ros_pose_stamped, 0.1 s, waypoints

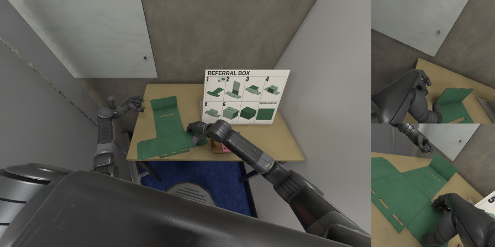R 387 58 817, -8 12 -99, 72 69 3, 72, tips 14 3 124, 21 89 125, 4 89 125, -13 90 122, -28 92 108. L 507 383 867, 41 -81 -42, -88 -47 4, 29, tips 16 -17 107, 16 -78 107, 6 -44 75, -10 -40 66, -21 -39 60. Base. Head 14 55. Camera 64 19 1421, 55 14 -83, 24 -97 0
right_pose: {position: {x: 0.3873, y: 0.0575, z: 0.8169}, orientation: {x: -0.391, y: -0.917, z: -0.041, w: 0.062}}
right_gripper: {position: 0.0715}
right_thumb: {thumb_x: 0.0143, thumb_y: 0.0025, thumb_z: 0.1241}
right_index: {index_x: 0.0210, index_y: 0.0890, index_z: 0.1254}
right_middle: {middle_x: 0.0043, middle_y: 0.0891, middle_z: 0.1248}
right_ring: {ring_x: -0.0125, ring_y: 0.0900, ring_z: 0.1218}
right_little: {little_x: -0.0276, little_y: 0.0920, little_z: 0.1082}
left_pose: {position: {x: 0.5074, y: 0.3828, z: 0.8666}, orientation: {x: 0.728, y: -0.427, z: 0.452, w: 0.290}}
left_gripper: {position: 0.0287}
left_thumb: {thumb_x: 0.0163, thumb_y: -0.0168, thumb_z: 0.1066}
left_index: {index_x: 0.0161, index_y: -0.0775, index_z: 0.1074}
left_middle: {middle_x: 0.0061, middle_y: -0.0435, middle_z: 0.0746}
left_ring: {ring_x: -0.0100, ring_y: -0.0399, ring_z: 0.0665}
left_little: {little_x: -0.0215, little_y: -0.0390, little_z: 0.0597}
base: {forward: 0.0000, left: 0.0000, turn_left: 0.000}
head: {pan: 0.245, tilt: 0.960}

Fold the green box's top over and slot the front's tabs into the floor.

right_pose: {position: {x: 0.3845, y: 0.0549, z: 0.8024}, orientation: {x: -0.390, y: -0.917, z: -0.043, w: 0.068}}
right_gripper: {position: 0.0674}
right_thumb: {thumb_x: 0.0154, thumb_y: 0.0061, thumb_z: 0.1248}
right_index: {index_x: 0.0209, index_y: 0.0884, index_z: 0.1254}
right_middle: {middle_x: 0.0045, middle_y: 0.0892, middle_z: 0.1247}
right_ring: {ring_x: -0.0125, ring_y: 0.0896, ring_z: 0.1218}
right_little: {little_x: -0.0276, little_y: 0.0927, little_z: 0.1083}
left_pose: {position: {x: 0.5070, y: 0.3831, z: 0.8657}, orientation: {x: 0.730, y: -0.429, z: 0.449, w: 0.287}}
left_gripper: {position: 0.0281}
left_thumb: {thumb_x: 0.0165, thumb_y: -0.0170, thumb_z: 0.1068}
left_index: {index_x: 0.0160, index_y: -0.0770, index_z: 0.1075}
left_middle: {middle_x: 0.0059, middle_y: -0.0435, middle_z: 0.0741}
left_little: {little_x: -0.0209, little_y: -0.0387, little_z: 0.0589}
base: {forward: 0.0001, left: -0.0001, turn_left: 0.000}
head: {pan: 0.243, tilt: 0.951}
